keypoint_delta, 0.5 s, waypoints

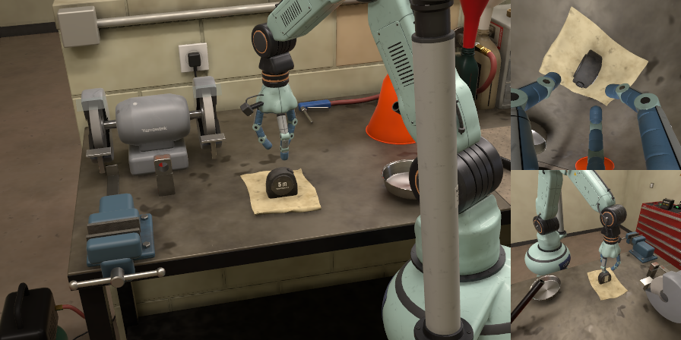R 21 660 1334, 1 100 -1, -21 1 98, 52, tips 0 -58 147, 20 11 149, -19 11 149. Camera 786, -2 48 88, 100 5 0

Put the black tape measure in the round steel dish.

R500508500497500514503500487t500500500i491495498m509495498
